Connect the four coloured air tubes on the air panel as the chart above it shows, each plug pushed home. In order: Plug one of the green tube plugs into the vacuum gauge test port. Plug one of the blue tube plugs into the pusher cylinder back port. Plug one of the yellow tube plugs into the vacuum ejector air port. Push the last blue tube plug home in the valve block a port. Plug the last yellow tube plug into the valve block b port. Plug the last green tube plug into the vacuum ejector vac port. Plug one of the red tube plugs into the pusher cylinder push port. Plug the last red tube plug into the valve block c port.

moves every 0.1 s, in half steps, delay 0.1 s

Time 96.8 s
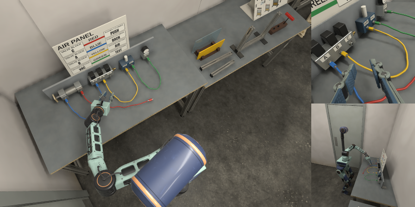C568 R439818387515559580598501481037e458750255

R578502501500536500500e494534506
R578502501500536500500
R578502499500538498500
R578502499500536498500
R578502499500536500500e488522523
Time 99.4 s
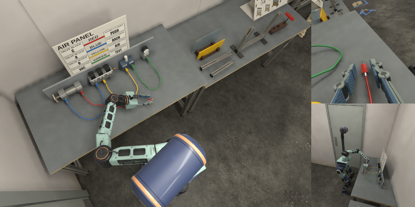C568 R500838390575559530537500407033e450774286

R502510500
R500506500498500500490
R500506500498500500490
R500506498498500500490
R502504496498500500483
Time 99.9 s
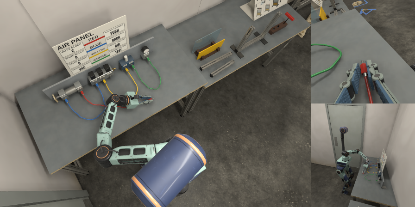C568 R501840391575559530537500407017e450775287

hold
hold
hold
R500504496
hold
hold
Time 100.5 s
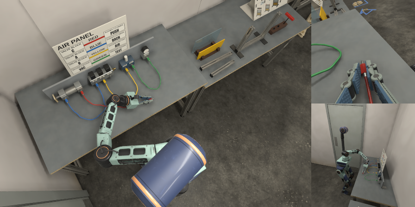C568 R501840391575559530537500407015e450775286

R500484498500496500500
R496462498498488500500
R488446503500478500500e501464460
R481446509500472500500e503464456
R469458514500468500500e505470456
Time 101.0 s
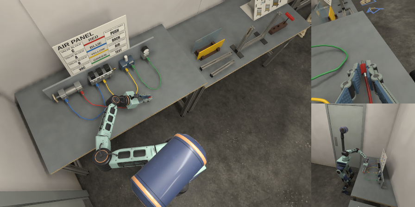C568 R499832391571559539548500412015e450769281

R459468517500464498500
R453474517500462498500
R455480519500462500500
R455484519500462500500e508468469
R453484517500462500500
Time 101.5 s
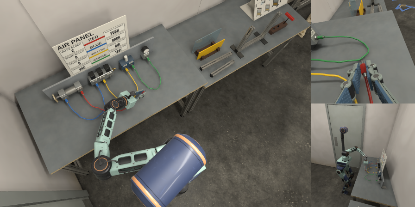C568 R488824396554559560575500434015e451760271

R453484517502462500500
R453486517500462500500
R453490517500462500500
R453492517500462502500
R455494517500462502500
